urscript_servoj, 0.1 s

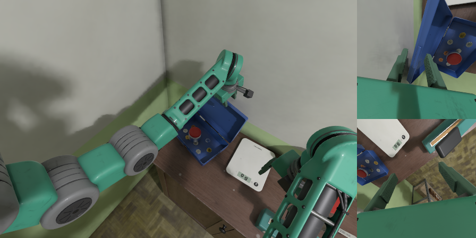R joints -27 52 -10 75 109 160 137, 548 47 280, 0 0 -100, 0 -100 0, 104. L joints 15 25 37 44 149 104 52, 663 410 235, 35 6 -94, -92 -16 -35, 40. Torso joints 476. Base. Camera 233 64 809, 27 52 -81, 89 -46 0
servoj([-0.4770, 0.9129, -0.1803, 1.3099, 1.9107, 2.7914, 2.3878]) # right
rq_move(0) # right
servoj([0.2686, 0.4363, 0.6505, 0.7743, 2.6059, 1.8139, 0.9048]) # left
rq_move(157) # left
set_torso([0.476])
set_base([0.000, 0.000, 0.0000])

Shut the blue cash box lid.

servoj([0.2679, 0.4572, 0.6090, 0.7539, 2.6316, 1.7583, 0.9303]) # left
